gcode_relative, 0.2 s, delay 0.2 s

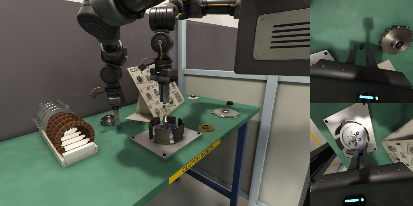R 405 -7 152, 0 0 -100, 95 -32 0, 12. L 608 66 45, 0 0 -100, 74 -67 0, 26. Base. Camera 71 524 328, 56 -78 -29, -82 -57 -4

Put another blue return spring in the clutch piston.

T1 G91 G1 X-3.5 Y14.3 Z-31.0 A0.1 B-0.4 C0.4 S0.0
